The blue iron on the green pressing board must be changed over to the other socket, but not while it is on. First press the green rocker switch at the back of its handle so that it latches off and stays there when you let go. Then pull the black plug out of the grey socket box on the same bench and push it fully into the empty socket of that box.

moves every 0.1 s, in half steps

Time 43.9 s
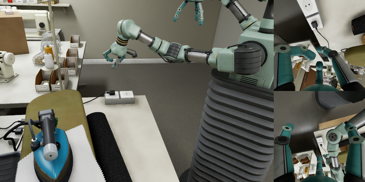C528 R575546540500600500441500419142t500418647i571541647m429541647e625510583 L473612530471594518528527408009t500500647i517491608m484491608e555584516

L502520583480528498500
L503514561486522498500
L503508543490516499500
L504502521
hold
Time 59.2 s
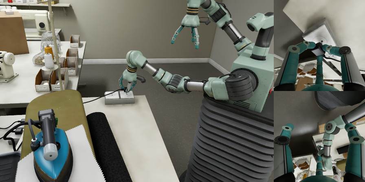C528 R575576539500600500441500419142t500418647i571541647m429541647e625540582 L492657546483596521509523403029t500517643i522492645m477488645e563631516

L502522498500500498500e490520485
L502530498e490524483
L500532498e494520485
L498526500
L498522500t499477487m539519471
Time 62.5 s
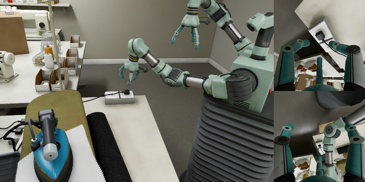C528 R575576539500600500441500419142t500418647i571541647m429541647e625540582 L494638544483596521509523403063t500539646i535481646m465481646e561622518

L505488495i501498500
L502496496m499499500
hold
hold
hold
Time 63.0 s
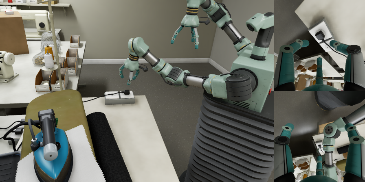C528 R575577540500600500441500419142t500418647i571541647m429541647e625541582 L494638543483596521509523403066t500541646i536480646m464480646e562620519

hold
hold
hold
hold
hold
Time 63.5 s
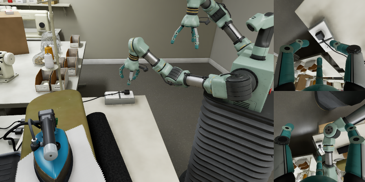C528 R575577540500600500441500419142t500418647i571541647m429541647e625541582 L494638543483596521509523403066t500541646i536480646m464480646e562620519

hold
hold
hold
hold
hold
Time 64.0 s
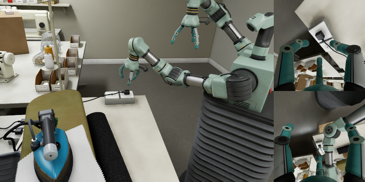C528 R575577540500600500441500419142t500418647i571541647m429541647e625541582 L494638543483596521509523403066t500541646i536480646m464480646e562620519

done
